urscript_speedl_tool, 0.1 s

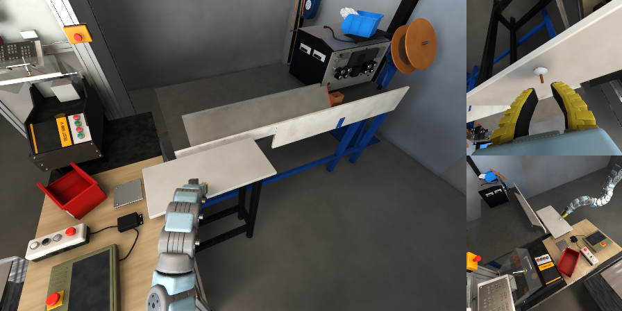R -146 705 475, -4 71 70, -100 0 -5, 29. Base. Camera 768, 0 74 68, 100 0 0

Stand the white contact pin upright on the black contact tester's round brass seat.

speedl(in_tool([0.007, -0.005, 0.093, 0.00, 0.00, 0.00]), a=5)
rq_move(176)
set_base([0.000, 0.000, 0.00])
